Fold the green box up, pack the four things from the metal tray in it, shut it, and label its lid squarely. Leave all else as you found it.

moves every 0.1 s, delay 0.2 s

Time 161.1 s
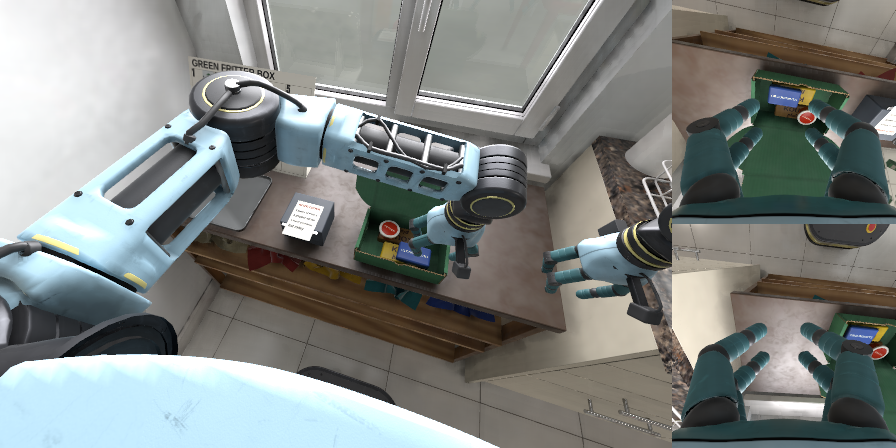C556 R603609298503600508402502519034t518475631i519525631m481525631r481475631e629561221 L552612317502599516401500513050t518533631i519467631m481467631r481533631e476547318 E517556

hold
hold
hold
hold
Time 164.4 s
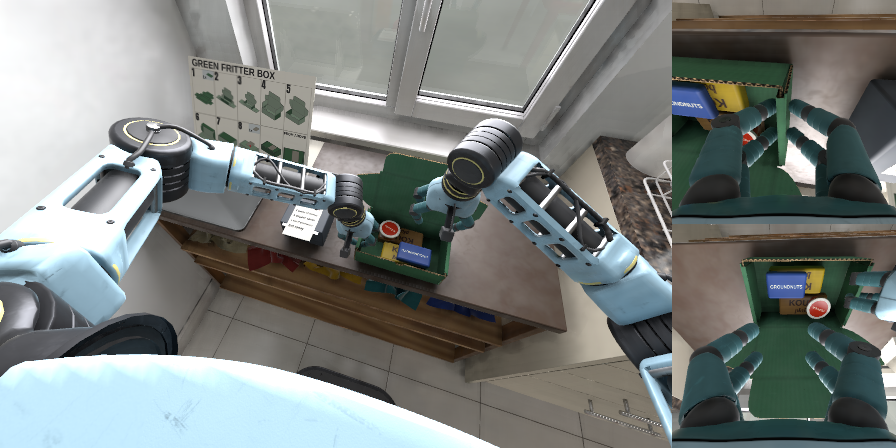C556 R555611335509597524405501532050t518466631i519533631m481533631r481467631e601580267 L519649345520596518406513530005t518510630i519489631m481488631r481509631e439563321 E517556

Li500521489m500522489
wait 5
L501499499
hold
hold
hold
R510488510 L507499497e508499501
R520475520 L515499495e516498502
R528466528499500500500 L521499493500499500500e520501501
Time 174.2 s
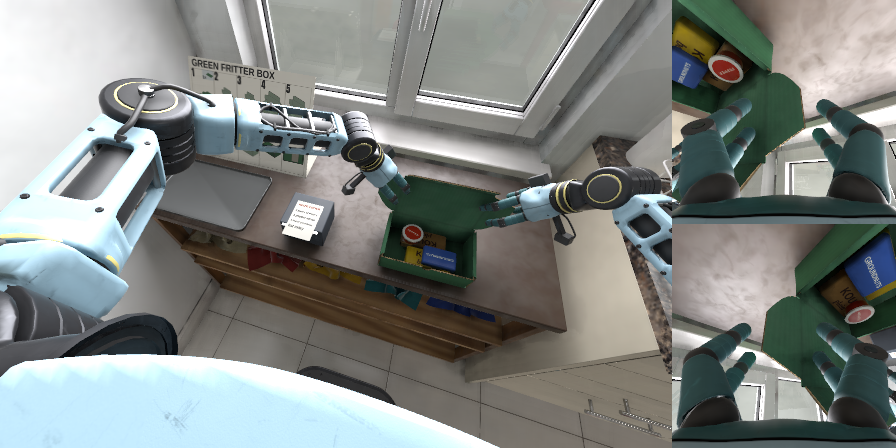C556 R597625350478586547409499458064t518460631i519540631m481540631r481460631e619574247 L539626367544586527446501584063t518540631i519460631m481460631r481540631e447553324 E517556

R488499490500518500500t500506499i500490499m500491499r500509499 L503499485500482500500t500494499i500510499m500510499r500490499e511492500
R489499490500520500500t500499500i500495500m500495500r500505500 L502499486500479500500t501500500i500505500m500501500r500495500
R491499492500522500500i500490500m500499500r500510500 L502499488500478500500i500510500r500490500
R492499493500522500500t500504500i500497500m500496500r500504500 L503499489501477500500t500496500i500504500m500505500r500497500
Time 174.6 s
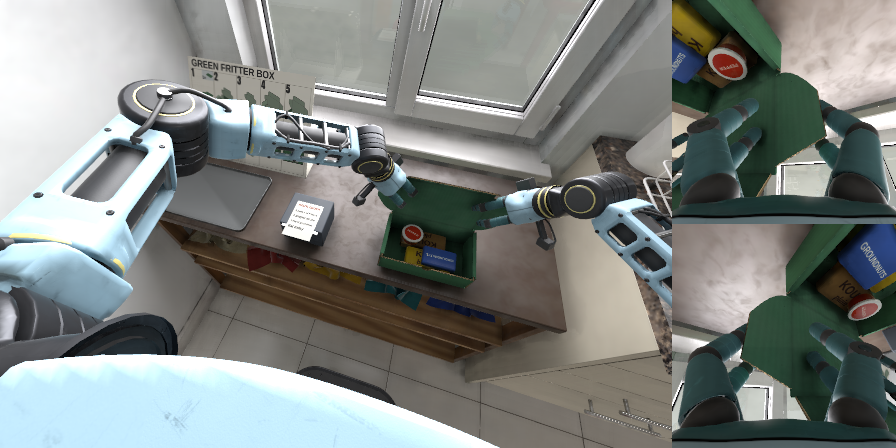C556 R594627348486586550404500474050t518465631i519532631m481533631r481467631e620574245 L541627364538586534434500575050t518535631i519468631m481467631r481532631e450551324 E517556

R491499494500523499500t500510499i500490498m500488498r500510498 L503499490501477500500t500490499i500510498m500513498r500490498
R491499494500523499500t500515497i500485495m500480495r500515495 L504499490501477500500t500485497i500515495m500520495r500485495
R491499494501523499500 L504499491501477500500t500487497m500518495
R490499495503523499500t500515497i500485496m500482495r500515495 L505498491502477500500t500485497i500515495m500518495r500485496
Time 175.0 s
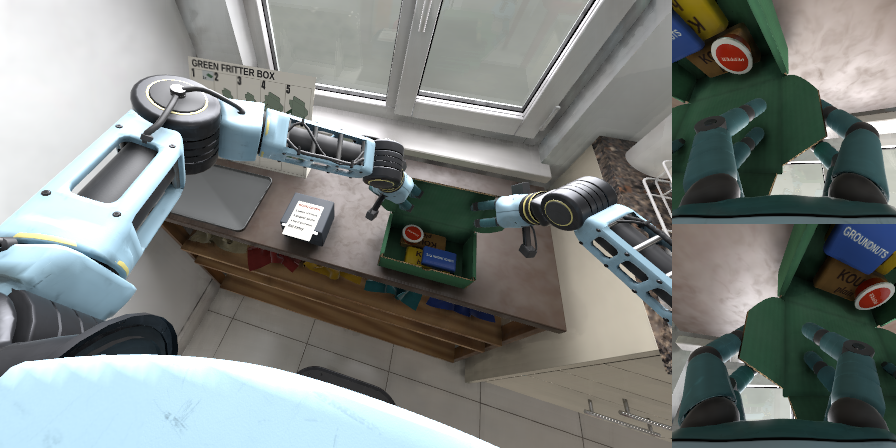C556 R591626346500586552400500499039t518469631i519524630m481527631r481476630e619576245 L541627361528586543416500555039t519532631i519477630m481473630r481524630e455551324 E517556

R489498495504523498500t500513498i500489498m500487497r500511497 L506498490504477499500t500487498i500511497m500513497r500489498
R488498495504523498500r500512497 L506497489505477499500t500489498i500509498r500490498
R488497496504521498500t500508499i500493499m500492499r500515495 L506497489505479499500t500491499i500507499m500507499r500489497
R490497497503515498500t500506499i500494498m500494499r500518493 L505497492504485499500t500493499i500506499m500506499r500487495
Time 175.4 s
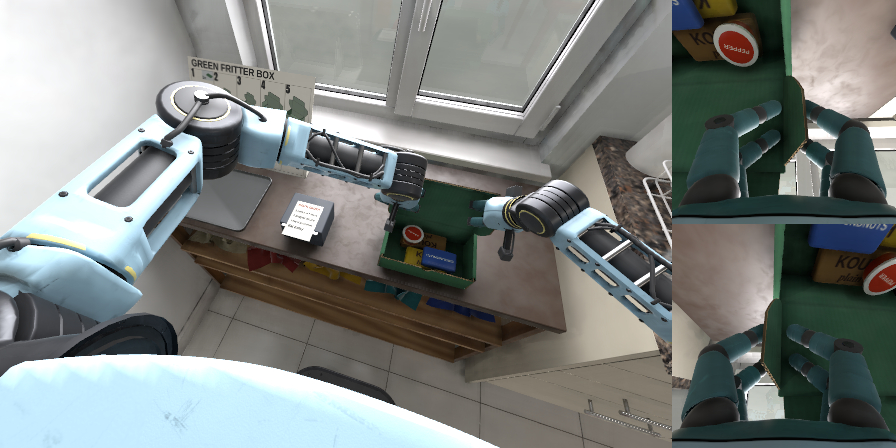C556 R589626344513584552403501523011t518482628i519509626m481511626r481486628e617578246 L542627359517585551406499533011t519519629i519491626m481491626r481511627e461552322 E517556

R493498498502508499500t500506499i500494498r500519492 Lt500494499i500505499m500507498r500485494
Rt500505499i500494498m500497500r500519491 Lt500495499i500506498m500507498r500483492
Rr500519491 Lm500506498r500482492
hold
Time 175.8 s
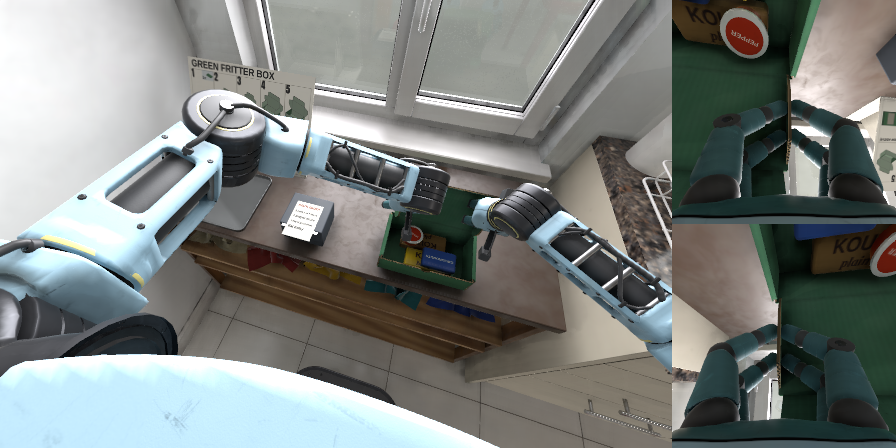C556 R588626344526582552410501543000t518488628i519504625m481504625r481488629e614581248 L543626357507582557401499513000t519512628i519496626m481496626r481511629e467554321 E517556

Ri500493497 Lr500483492
Rm500499500r500518491
hold
R495500497504499498500 L499501495504501499500e504497499
R494503491511499496500 L497503489510501497500e502499500
R492505486517499494500m500499500r500519490 L496505484517501495500t500496499r500482491
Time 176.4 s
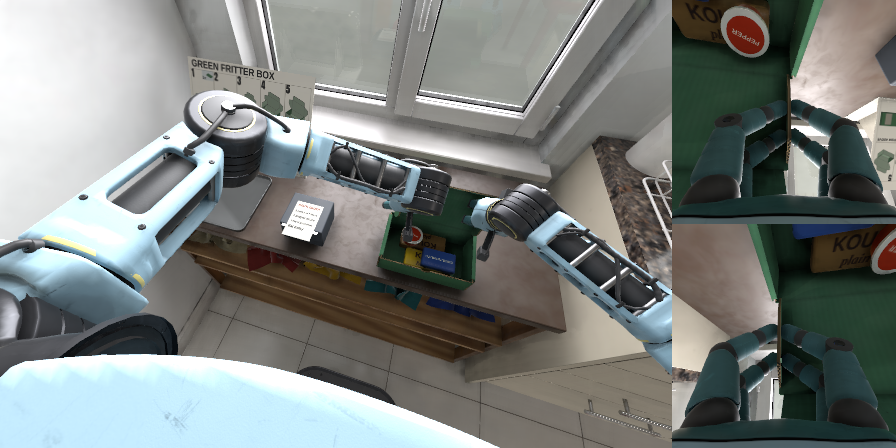C556 R588626344526582552410501543000t518488628i519503626m481504626r481488629e614581248 L543626357506582557401499513000t519512629i519497626m481497626r481511629e467554321 E517556

R491507483520499493500 L496507481520501494500
R491507483522499493500m500499500 L497508481522501494500
R491509484522499493500i500493496e500508475 L497510482522501494500
R491511484522498493500r500518491 L496511482522501493500r500483492
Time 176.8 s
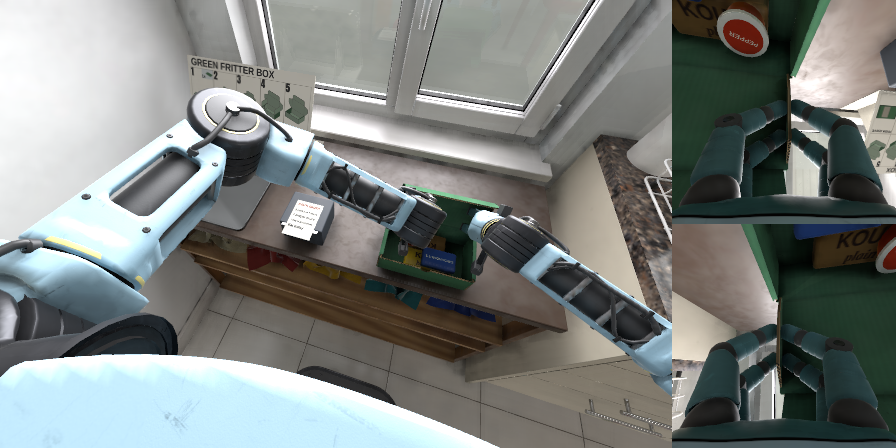C556 R586626340531568566410499544000t518488628i519503626m481504626r481489629e616583242 L542626353511569572401502513000t519512629i519497626m481497626r481511629e468553321 E517556

R492511485522498492500 L496512483522501493500t500497499r500483491
R492513486522499492500t500504499r500518490 L496514484522501493500r500481490
R492514487522499492500m500499500r500519490 L496515485522501493500r500482491e513535485
R492515488522499492500 L497516486523501493500r500481490e510542482
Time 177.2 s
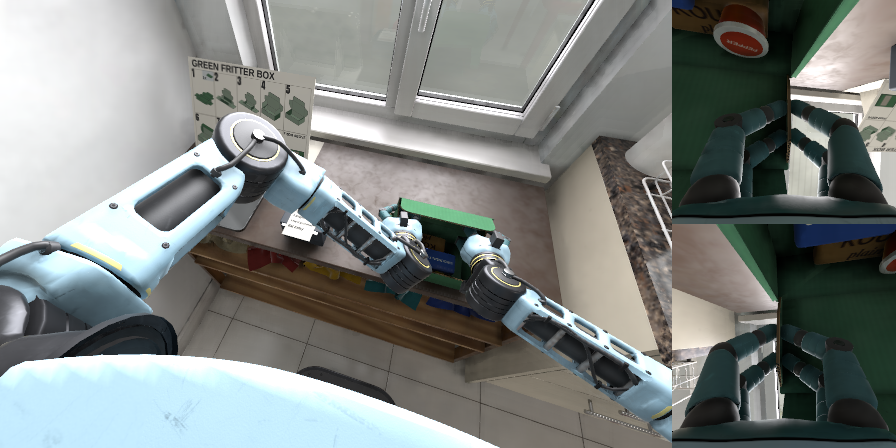C556 R585631334536543583410494542000t518488628i519503626m481504627r481489629e615588232 L540631348515544589401506514000t519512629i519497626m481497626r481511629e473562318 E517556

R492516489522499492500 L497516487523500493500r500482491e508545478
R494513490519499493500r500517491 L497514489519500495500r500483491e504539480
R498509493513499495500 L495510493513501497500e499527487
R500505495r500518490 L494505496r500481490e496515494
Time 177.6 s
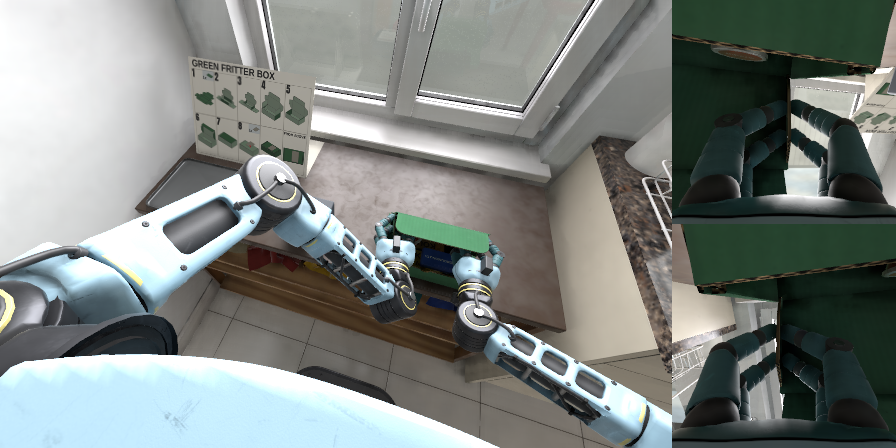C556 R584635331538518591409491540000t518488629i519503626m481504627r481489629e611594229 L539635344518519597402510516000t519512629i519497626m481497626r481511629e476576312 E517556

Rr500519489 Lr500480489
L496500499501500500500m500507496
Rr500517490 L498500499r500482490
Ri500493496m500497499 Lm500509495r500483490
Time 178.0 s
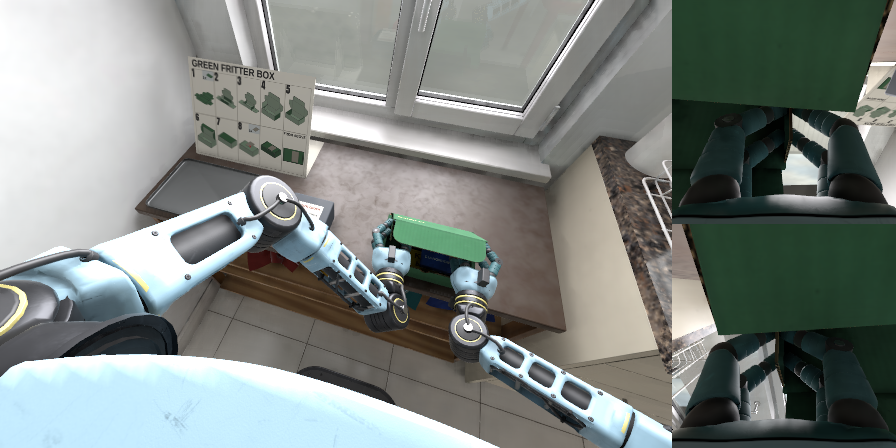C556 R584636329538512592408490539000t518488629i519503626m481506628r481491628e610595228 L538636343519513597402511518000t519512629i519497626m481495627r481509628e474579310 E517556

Lt500497499
R499499500500500499500t500503499i500494497m500497499r500513493
Rt500501500i500498499m500499500r500504498
Rt500499500i500501500m500501500r500499500
Rt500497500i500503500m500504500r500497500
Rt500495500i500505501m500506501r500495500
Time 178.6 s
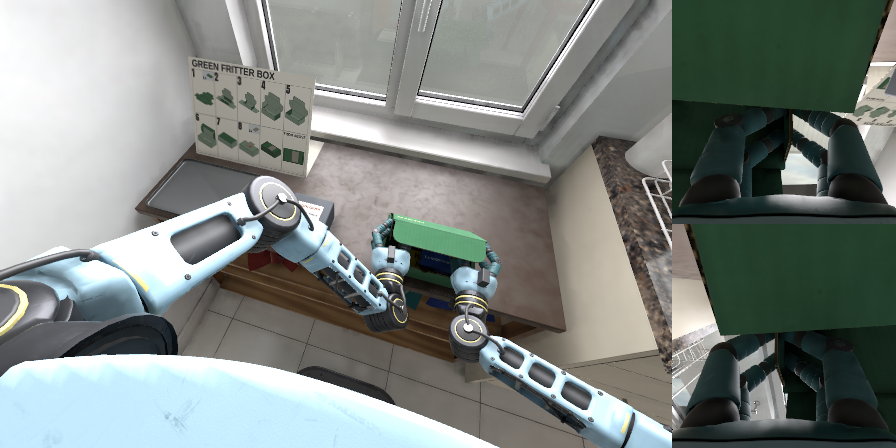C556 R584636329538512592408490539000t518487629i519503626m481506628r481490628e610595228 L538636343519513597402511517000t519512629i519497626m481495627r481509628e474579310 E517556

Rt500490501i500515503m500515502r500489501
Rt500489501i500516504m500519503r500488502 Lr500483490
Rt500492501i500514504m500520503r500491502
Rt500498501i500509503m500517503 Lt500497499
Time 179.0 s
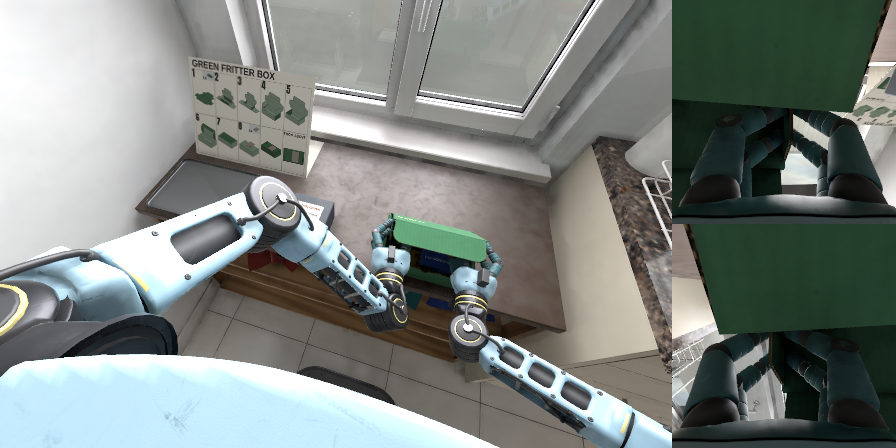C556 R584636330538512592408491539020t518478630i519514628m481516629r481481629e610595228 L538636343519513597402511517000t518512629i519497626m481495627r481509628e475579310 E517556

Rm500513502 Li500505498
R499499498t500501501i500504501r500498501
R495498488 Lm500511494
R490496476m500502500
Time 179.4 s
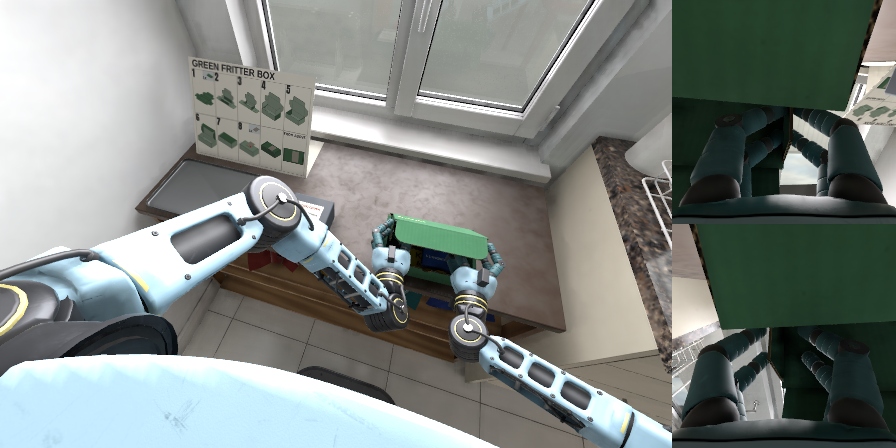C556 R584636329538512592408491539031t518475631i519523631m481531631r481477631e610595228 L538636343519513597402511517000t518512629i519497626m481494627r481508628e475579311 E517556

R488495465m500495500r500499500 Lt500497499
R492495461499502502500t500497500i500504500m500495500r500496500
R514494461494509509500
R539493466488517517500t500495500i500505500m500499500r500495500
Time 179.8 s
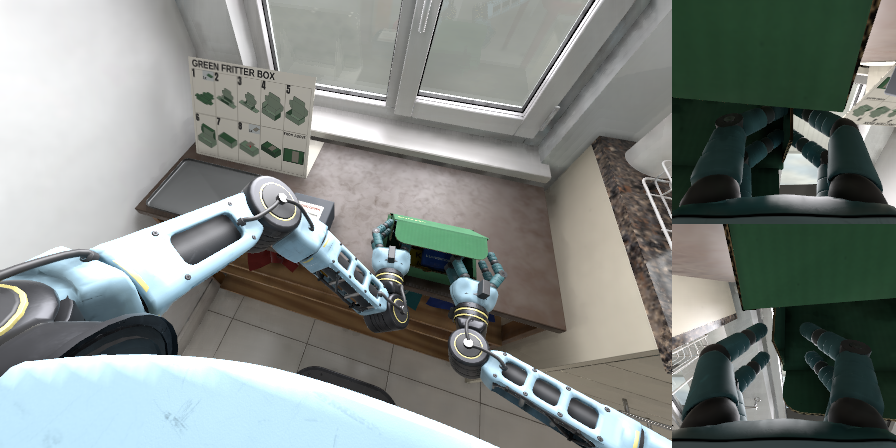C556 R581635320538513592409490539034t518475631i519525631m481531632r481475631e612594223 L538636343519513597402510517000t518513629i519498626m481494627r481508628e475579310 E517556

R550488478484523522500e524468488
R546483491482526525500t500496500i500504500m500502500r500497500
R533478503481527526500 Li500504498
R522475512480527527500t500497500i500503500m500503500r500497500
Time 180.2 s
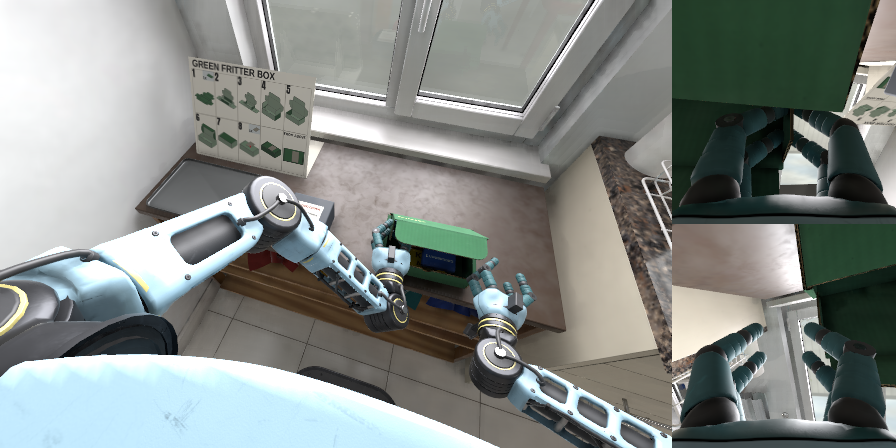C556 R596632311552537577424479561043t518470631i519529631m481530632r481470631e619584218 L538636344519513597402510517000t518513629i519498626m481494627r481508628e474579311 E517556

R512473517480527527500
R505472520480527527500t500498500i500503500m500503500r500497500
R497472521480526527500
R489472521480526528500t500497500i500503500m500503500r500497500
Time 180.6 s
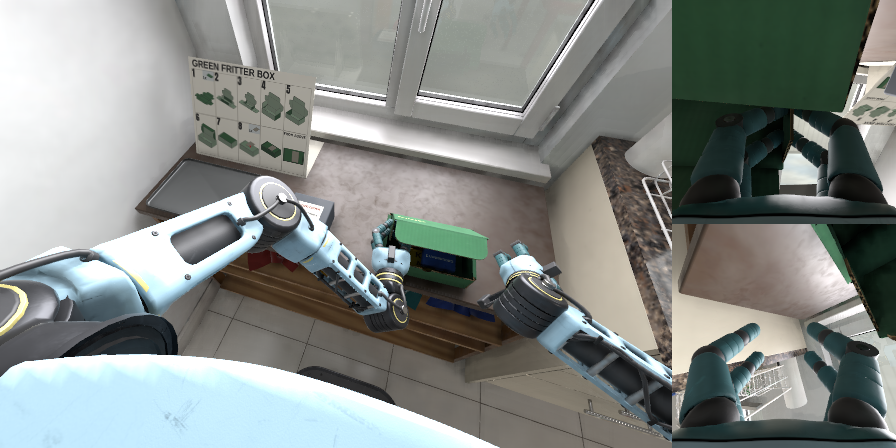C556 R603625316555569547455477586049t518467631i519532631m481532632r481468631e619584228 L538636344519513597402510517000t518513629i519498626m481494627r481508628e475579311 E517556

R478473521480526528500e472508566
R467475521480526528500t500497500i500503500m500503500r500497500e478488568
R456477521480526527500e486466568
R449479521481526526500e487456562
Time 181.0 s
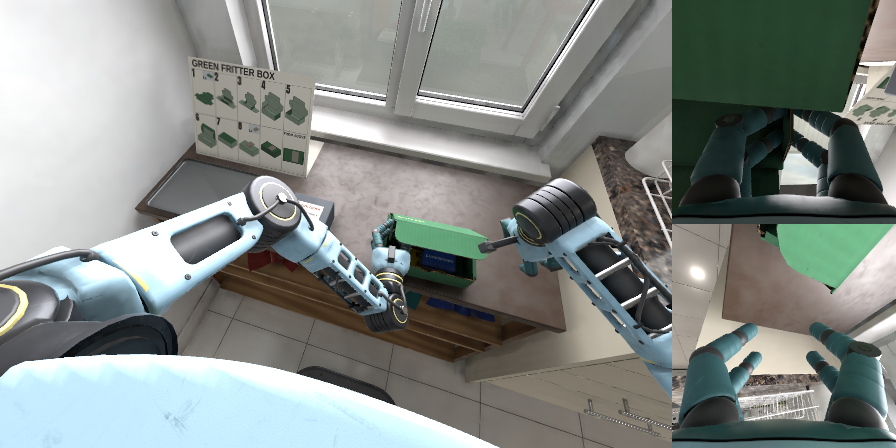C556 R597617322537592512490491599054t518464631i519535631m481535631r481465631e611587249 L538636343519513597402510517000t518513629i519498626m481494627r481508628e475579310 E517556

R439483521482524524500e478463556 Lm500512493
R431489521485521521500e470470549
R426496521487517518500e466474543
R428502519490515515500t500501500i500499500m500499500r500501500e468475535
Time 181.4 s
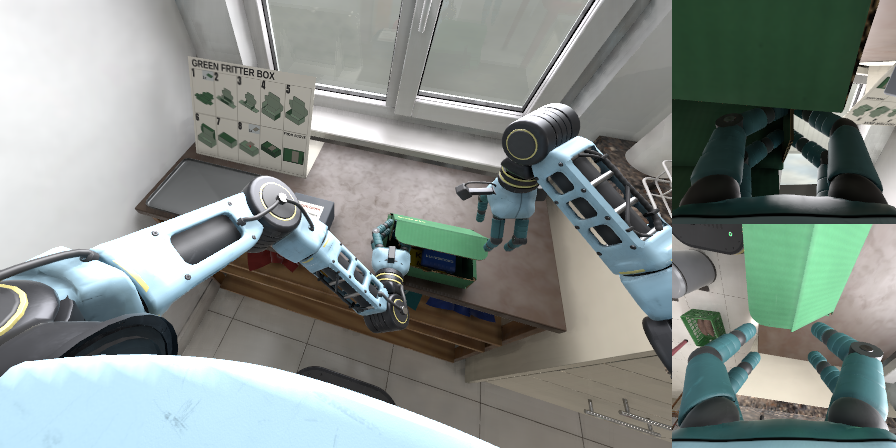C556 R577612328510598484518514597057t518463631i519536631m481536631r481464631e604574269 L538636343519513597402510517000t518513629i519498626m481494627r481508628e475579310 E517556

R447512511494511511500t500504499i500493499m500493499r500507499e478483523
R468520502t500504500i500497500m500497500r500503500e490493510
R486526496499503503500t500504499i500494499m500494499r500506499e499502499
R494526493500501502500t500501500i500500501m500501500r500499500
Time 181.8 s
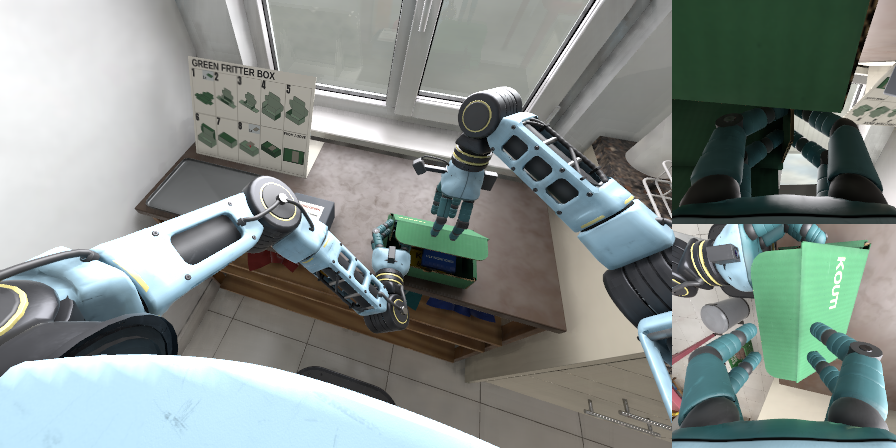C556 R558615332494596474528527592050t518466631i519533631m481533631r481467631e595567278 L538636343519513597402510517000t518513629i519498626m481494627r481508628e475579310 E517556

R498519495i500501500m500501500r500499500
hold
Ri500501500
hold
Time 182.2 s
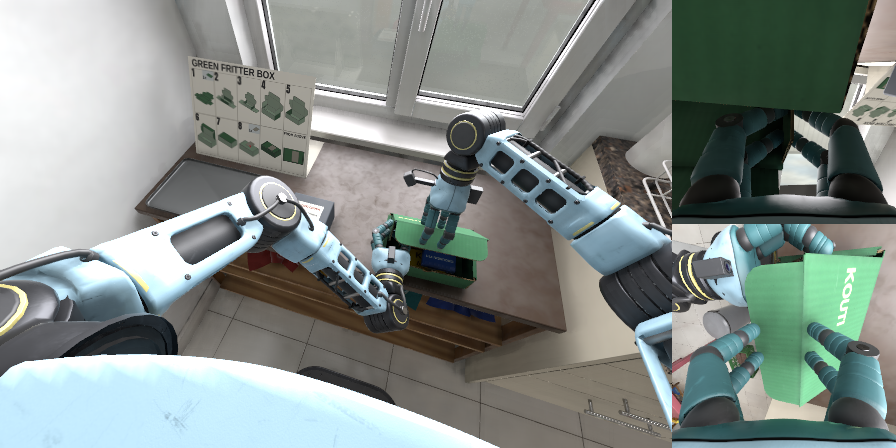C556 R556622331492596474529528592049t518467631i519533631m481532631r481467631e595569277 L538637343519513597402510517000t518513629i519498626m481494627r481508628e475579310 E517556

hold
Lt500499500i500502499m500506497r500492496
Lt500499500i500499500m500499500r500499500
Lt500502500i500498500m500498500r500502500
Lt500504500i500496500m500496500r500504500
Lt500509500i500487502m500490502r500510501
Rm500501501 Lt500511501i500484504m500485504r500513502
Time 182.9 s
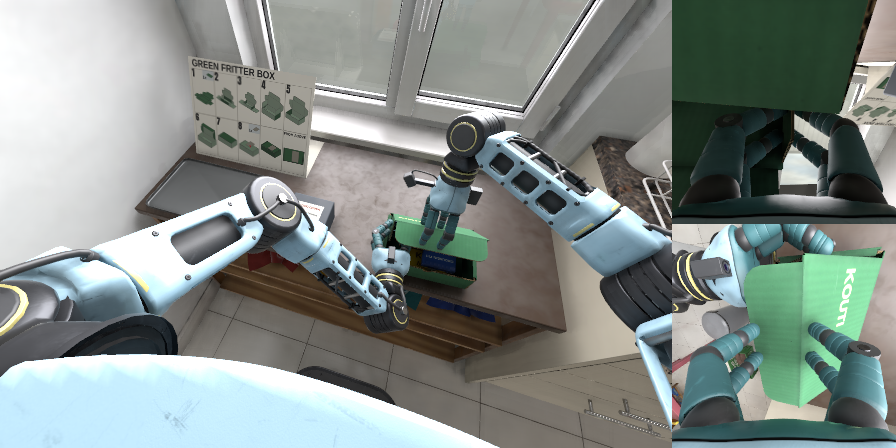C556 R556622331492596474529527592050t518467631i519533631m481533631r481467631e596569277 L538636343519513597402510517001t518514630i519497626m481492627r481509628e475579310 E517556

Lt500506501i500485504m500481504
Li500490503m500480505r500507502
L498499493t500501501i500493502m500481504r500504502e497504499
L496497481i500495501m500483503r500503501e492511497
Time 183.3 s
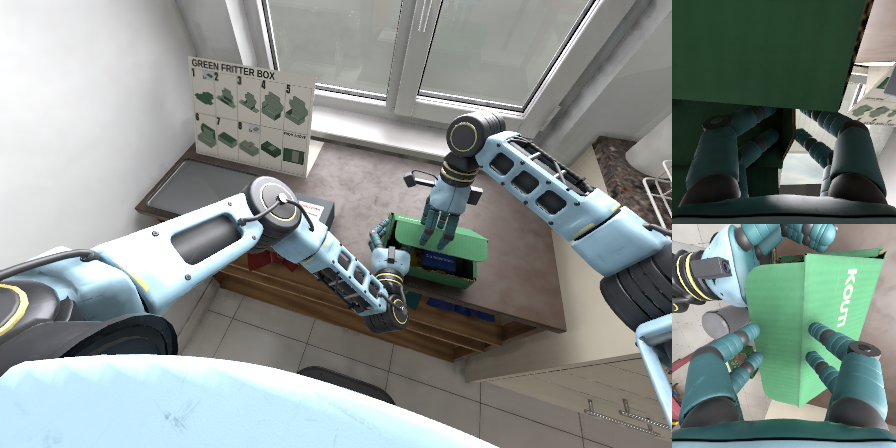C556 R556622331492596474529527592050t518467631i519534631m481534631r481467631e596569277 L538637343519513597402510517025t518524630i519483629m481484628r481520630e475579310 E517556

Rm500499500 L491496470498501500500t500503500i500495500m500484501r500504500e483516498
R499501498m500499500 L484496464495502499500i500496500m500496500e474517500
L473498471487504498500t500510500i500489500m500497499r500510500e458508509
Ri500498500m500499500 L461499487477508497500m500501499r500509500
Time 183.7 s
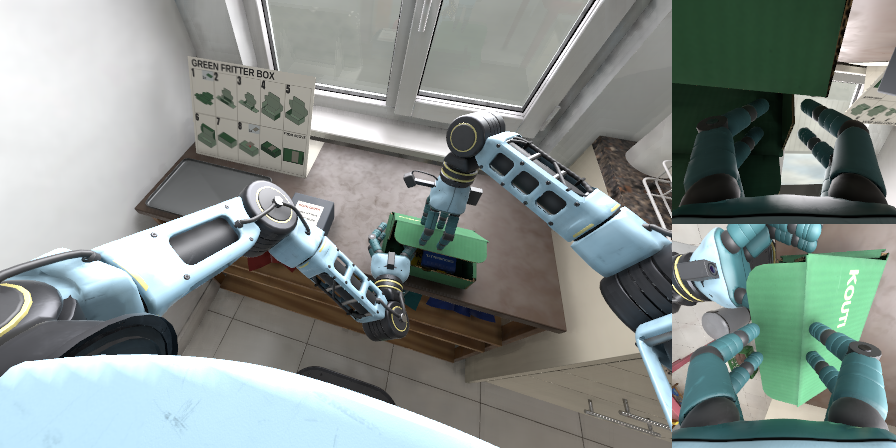C556 R556622331492596474529527592051t518467631i519534631m481534631r481467631e595569277 L536636336519514597402511518034t518526631i519475631m481464632r481525631e469583310 E517556

L455502503468511496500t500512500i500487500m500496499r500513500
L457503515463512496500t500510500i500489500m500494500r500511500
L468506524460512496500t500510500i500489500m500492500r500511500
Rm500499500 L482508533460513496500t500508500i500491500m500491500r500509500e438450510
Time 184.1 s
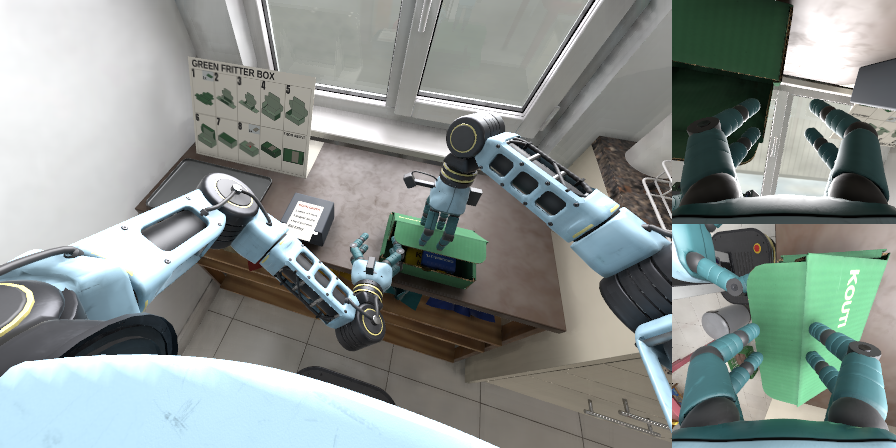C556 R556622331492596474529527592050t518467631i519534631m481534631r481467631e596570277 L524637333529540587405520523057t518537631i519464631m481463631r481536631e446577317 E517556

L494510537462513495500t500509500i500490500m500490500r500510500e460455506
Rm500498500 L502513537465512496500
Ri500498500 L507513528473509496500
L508512516
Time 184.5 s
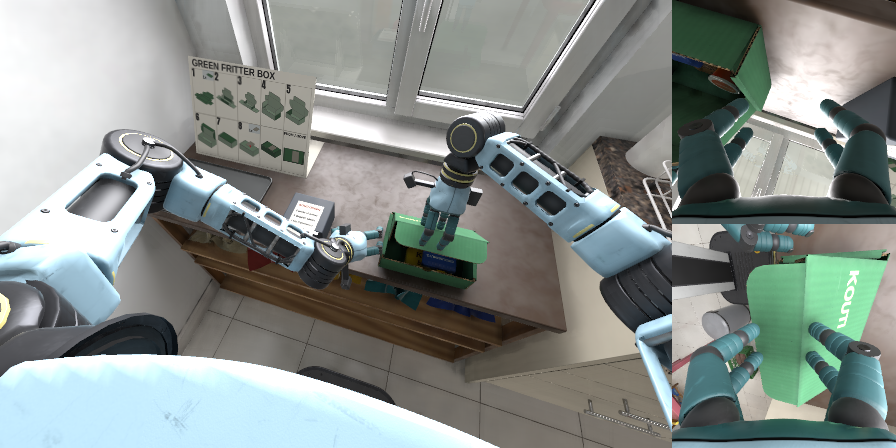C556 R556622331492596474529527592050t518467631i519533631m481533631r481467631e596569277 L519642342540569560409532524076t518547631i519454631m481454631r481546631e432565320 E517556

L507511505493502498500
L503511500
L501509499
hold
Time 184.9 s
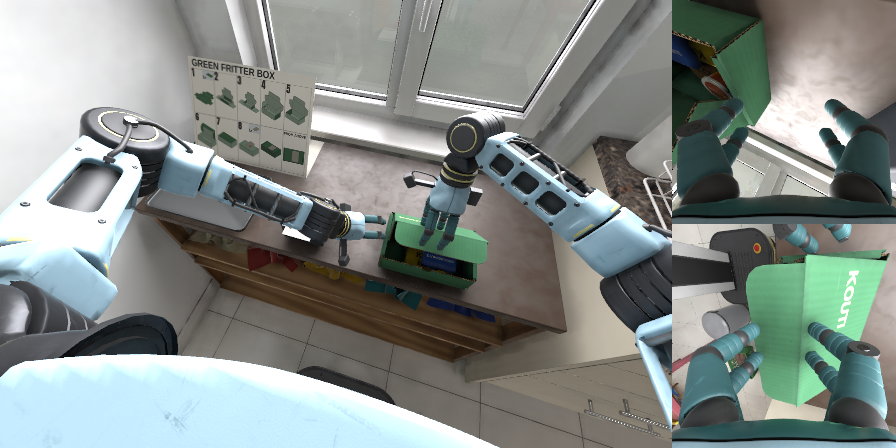C556 R556622331492596474529527592049t518467631i519533631m481533631r481467631e596569276 L521647348547579539412542523085t518550631i519450631m481450631r481550631e432560321 E517556

Li500502501
hold
Li500504501
hold
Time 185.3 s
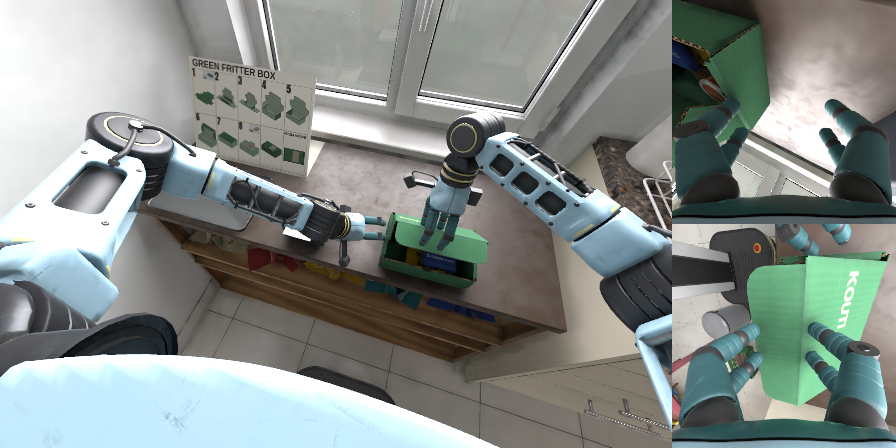C556 R556622331492596474529527592049t518467631i519533631m481533631r481467631e596569277 L521649349548579538412543522087t518551631i519447630m481450631r481550631e432561321 E517556

R501501499501500500500t500498500i500501500m500501499r500498500
R501503499507499498500i500502500 Li500505502
R501507499514499496500m500502499
R500510498519499494500i500503500m500502500
R500512496520500494500 Li500506502
